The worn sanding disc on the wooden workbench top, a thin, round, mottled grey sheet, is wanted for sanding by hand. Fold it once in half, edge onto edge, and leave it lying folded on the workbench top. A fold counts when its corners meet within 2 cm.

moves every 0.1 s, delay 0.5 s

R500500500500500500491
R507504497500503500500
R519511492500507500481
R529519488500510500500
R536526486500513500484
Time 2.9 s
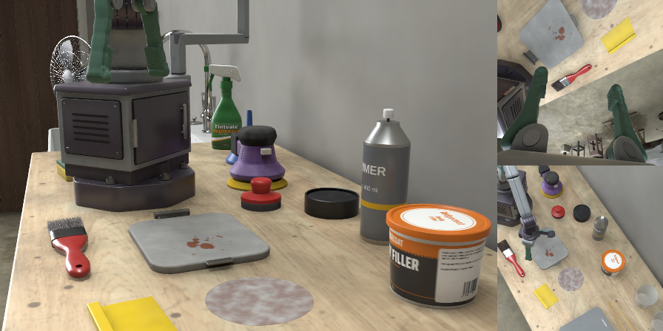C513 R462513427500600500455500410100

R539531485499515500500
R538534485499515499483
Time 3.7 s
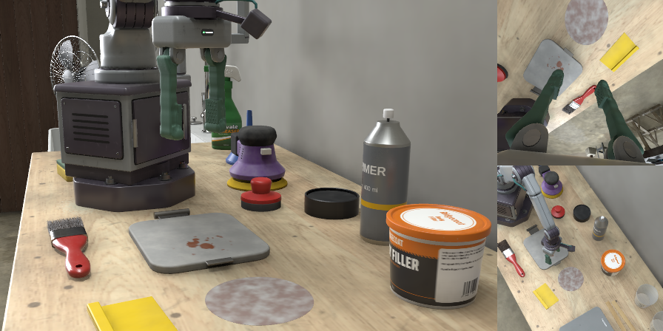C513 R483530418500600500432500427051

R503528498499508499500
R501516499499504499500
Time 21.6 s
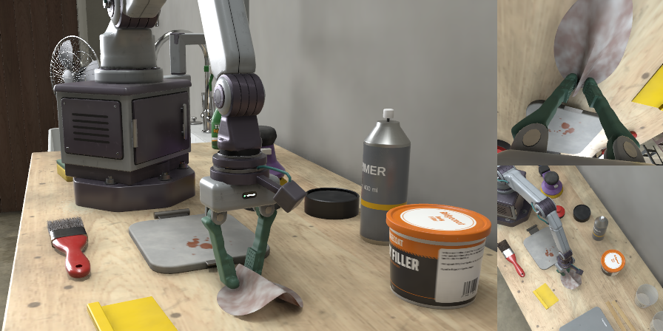C513 R495574414500600500412500453012

hold
hold
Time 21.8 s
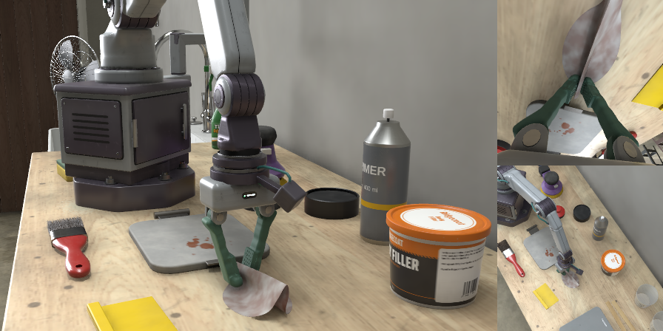C513 R495574414500600500412500453002

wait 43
R500496500
R500491500501500499500
R502483501503500495500
R504477502505500491500
R505477504507500487500
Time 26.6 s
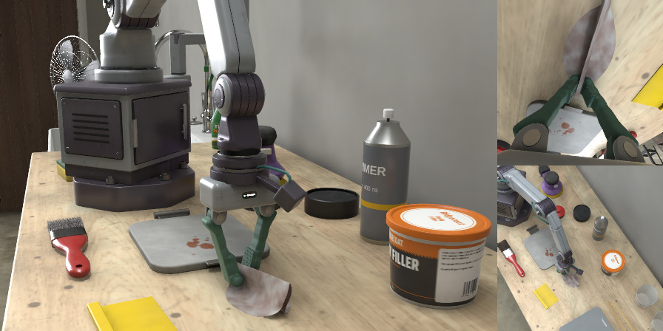C513 R495574414500600500412500453001

R507481504508500485500
R505489502505500490500
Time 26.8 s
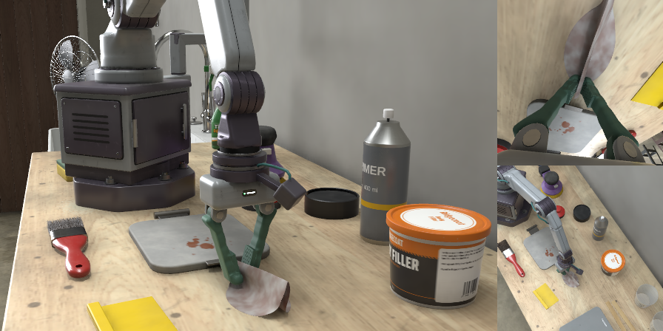C513 R495573414500600500412500453001

R502496500
R501500500500500499500
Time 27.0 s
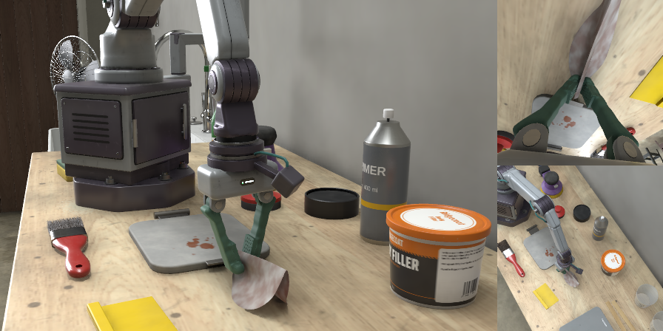C513 R495570415503600502412504453001

hold
hold
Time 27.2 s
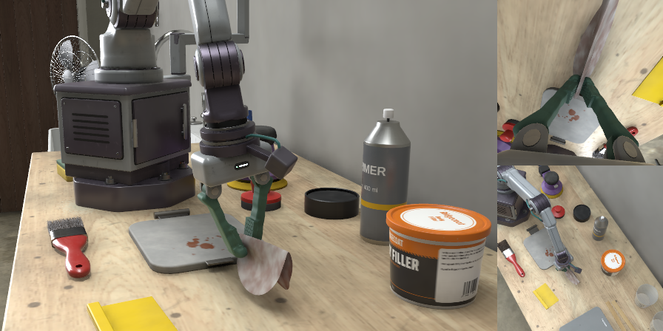C513 R497563416515599508413517454001

hold
R503498502504500493500
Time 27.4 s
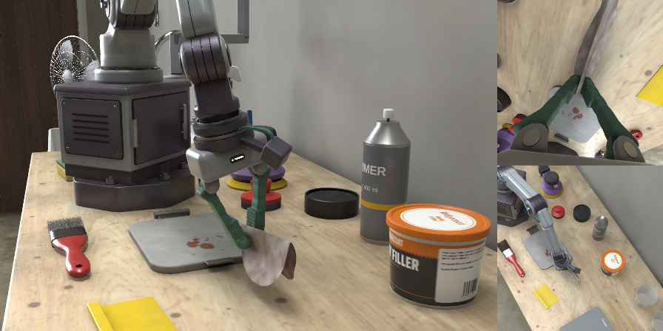C513 R498562416521597511414524454001

R506497504508500486500
R507498503509500483500
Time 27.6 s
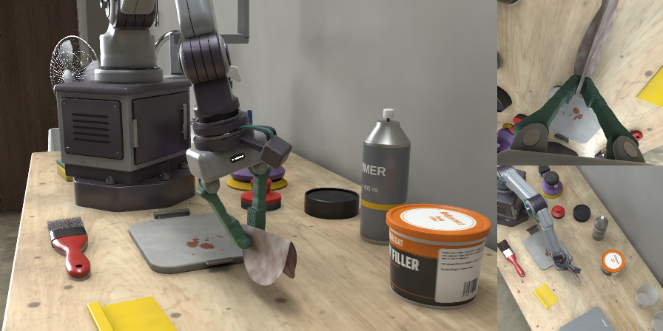C513 R498561416521597511414524455001

R507501503509500482500
R505504502509500482500
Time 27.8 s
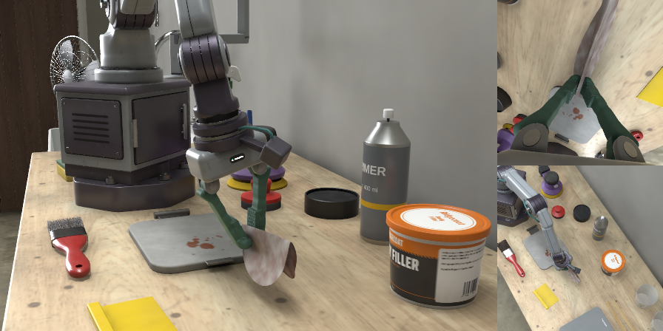C513 R498562416521597511414524455001

R502508501509500483500
R498512500508500483500
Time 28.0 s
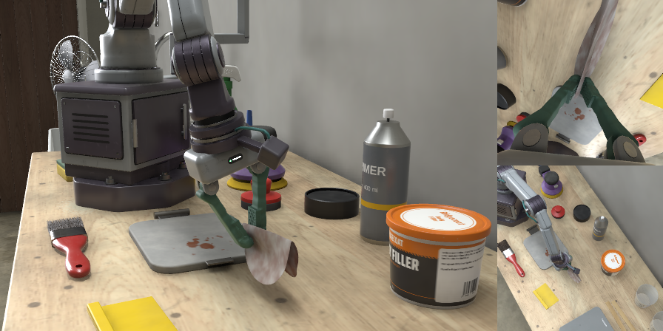C513 R499561417528595515416532456001

R495514498508500483500
R491516495507500486500
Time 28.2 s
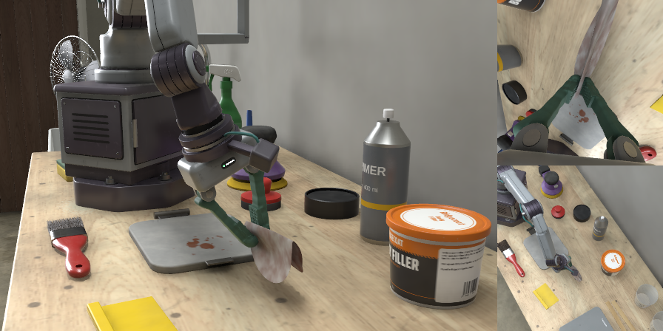C513 R500561417540589521421545458001

R489516494505500490511
R492510497503500494500
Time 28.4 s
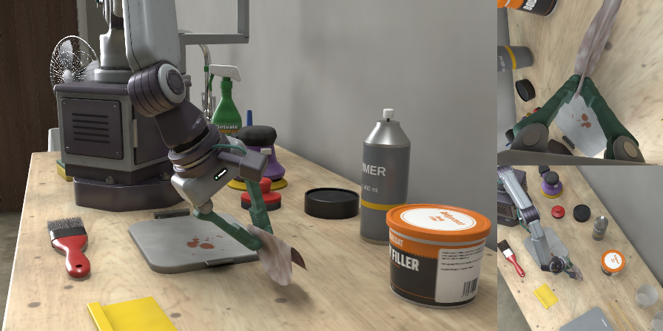C513 R501562418551581527428558462001

R497504499
hold
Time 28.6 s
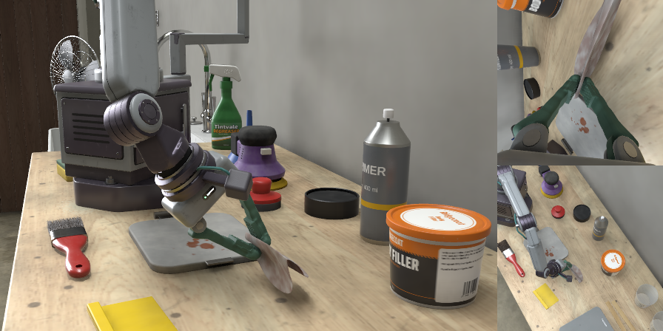C513 R501565418561572532436569466001

R501499500499500502525
R503495501496500508500
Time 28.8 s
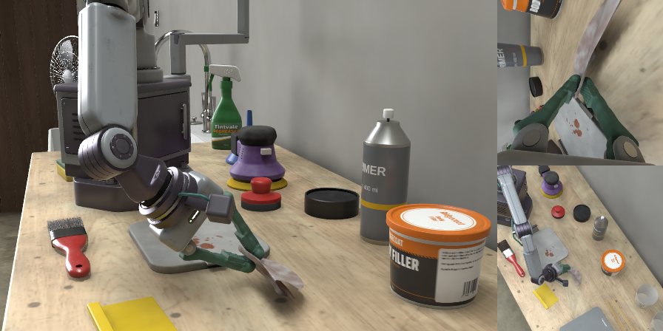C513 R499568416568564536443576470002

R505492502493500514540
R505495503491500517529
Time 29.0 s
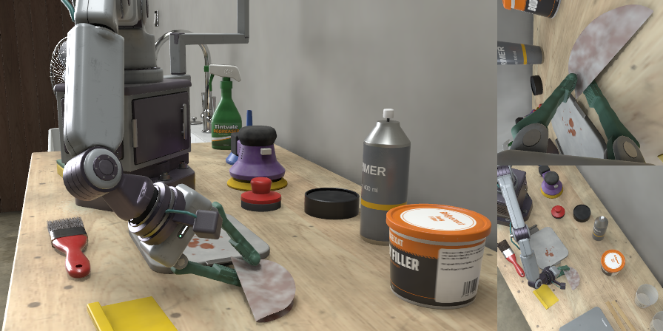C513 R497570416570561537446579471013

R504498502490500518528
R504500502491500518500
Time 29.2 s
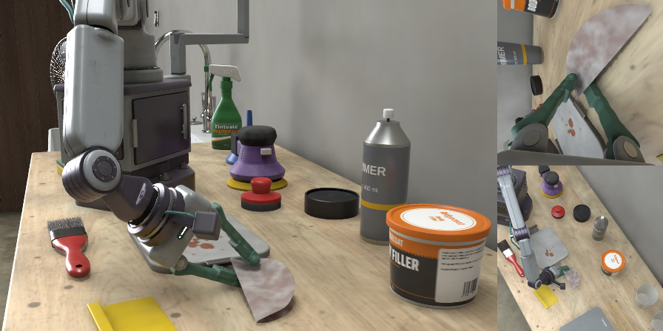C513 R497570416570561537446579471016

R502502501491500518500
R498505499491500517500
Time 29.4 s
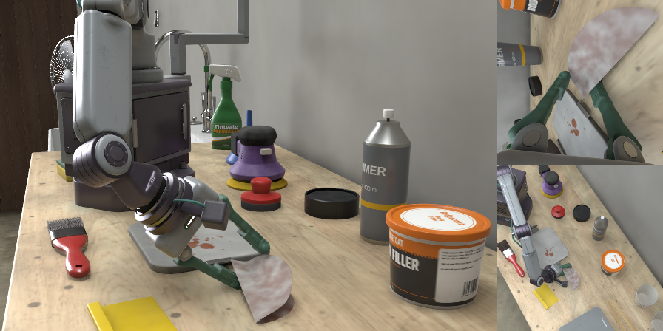C513 R499568416565567535441574468043

R495506497491500517500
R493505497491500517500
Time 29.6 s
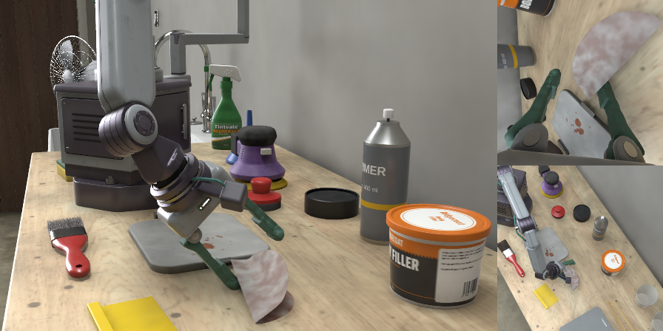C513 R500567417556578529432563464067

R493502496492500516500
R495500497495500510500
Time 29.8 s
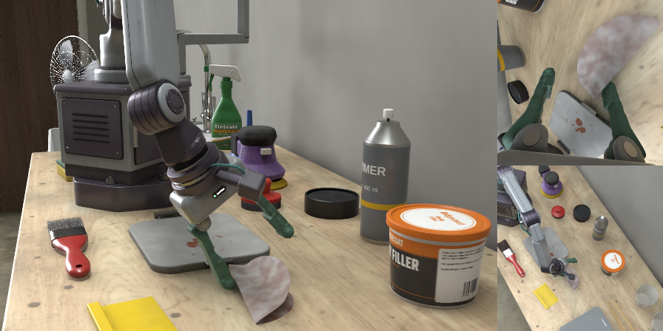C513 R501567417545586524424551460080

hold
hold
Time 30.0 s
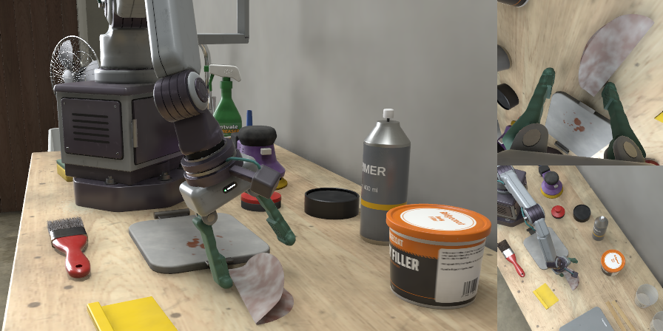C513 R500568417536591519419541457080

hold
hold
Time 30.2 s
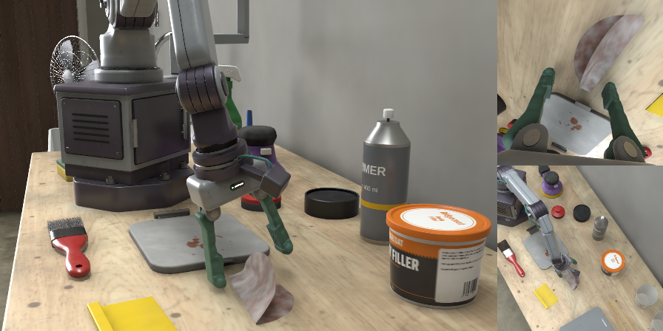C513 R499569417524596513415527455080

hold
hold
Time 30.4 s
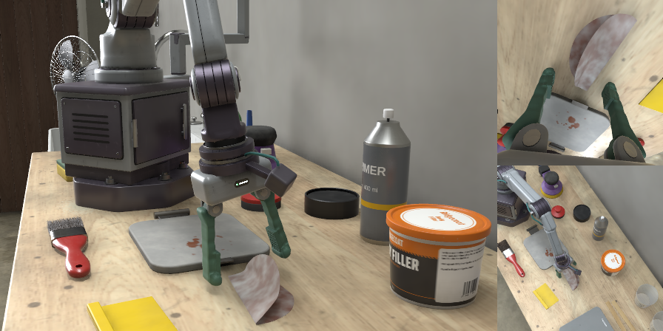C513 R497569416516598508413518454080

hold
R499490499498500503500
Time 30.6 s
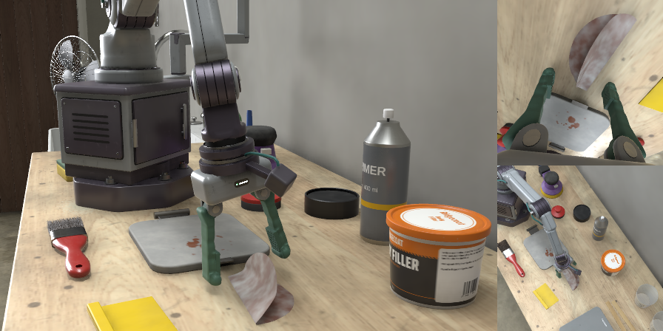C513 R497569416516598508413518454080

R497480498497500506500
R491476494496500507500
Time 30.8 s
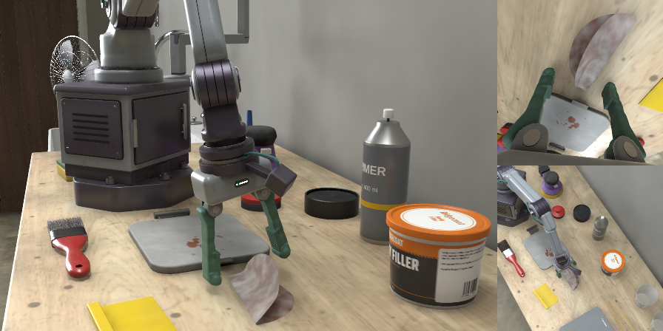C513 R497569416516598508413518454080

R484479489496501508468
R482486488497502507500
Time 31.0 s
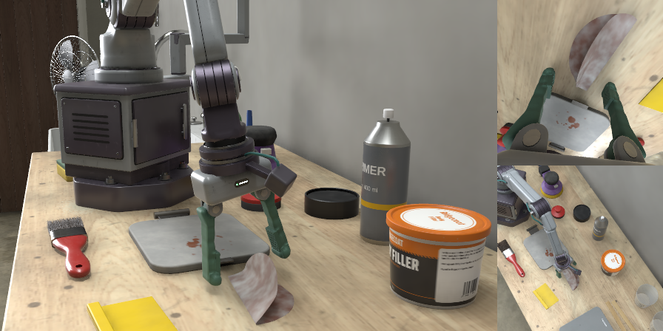C513 R497569416516598508413518454080

R484494489497502506460
R488501491498504504460
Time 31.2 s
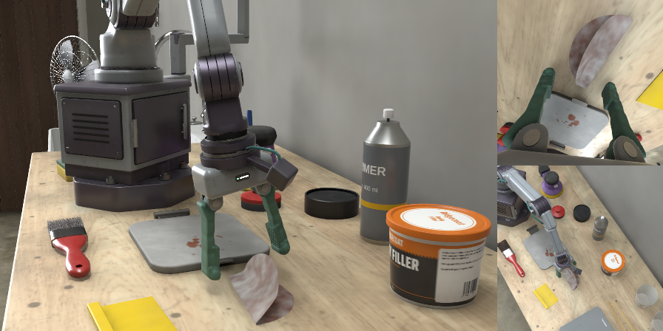C513 R497566415513599506413514453080

R492505493499506502460
R496510497500508500473
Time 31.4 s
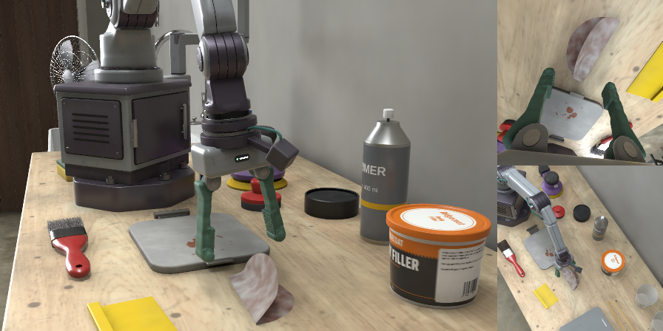C513 R496562414509600504412510453080

R502514500500509500500
R509519503501509499500
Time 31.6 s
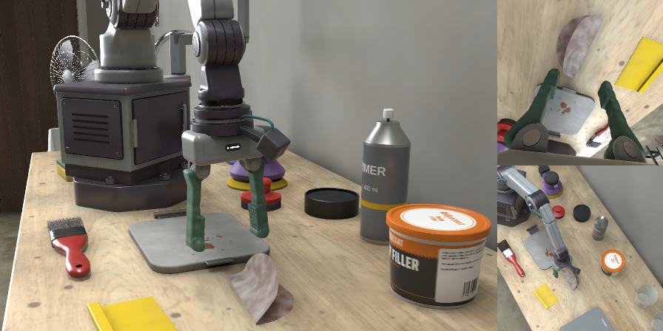C513 R491559411503600501411503455058

R515521505501508497500
R516520506501505497500
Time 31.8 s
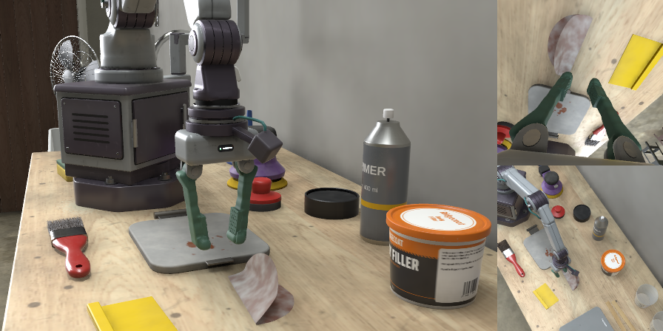C513 R488559409500600500409500458020

R515517505500502498500
R510513503
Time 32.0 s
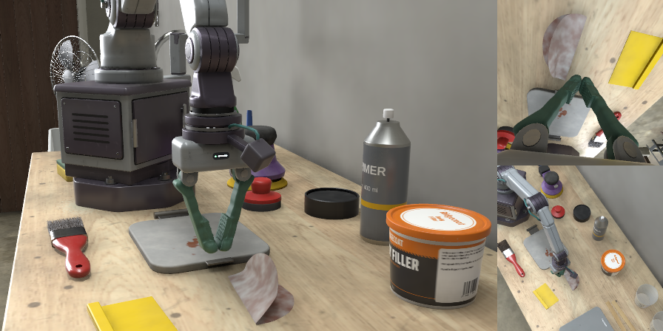C513 R488562409500600500407500464000

R505510501500500499500
R502507500
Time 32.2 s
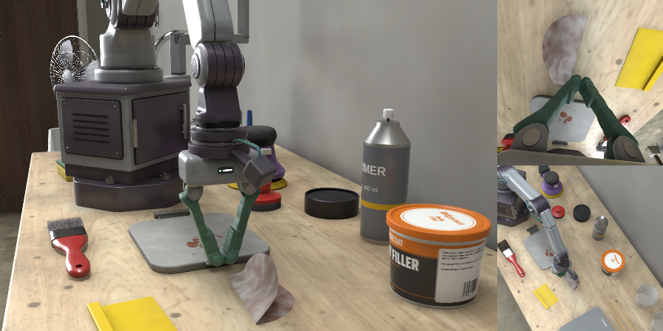C513 R490565409501600500405501468000

R501503500500500499528
hold
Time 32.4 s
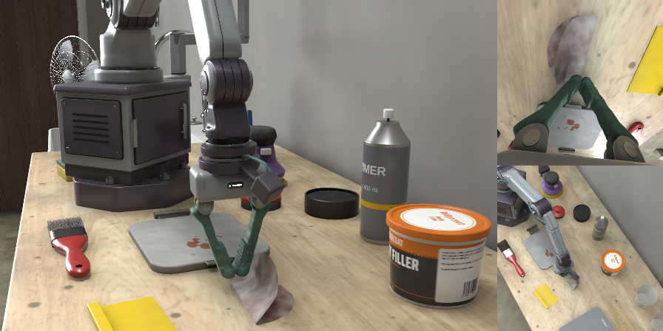C513 R494570411503600501404503473000

R500501500500500500500
hold
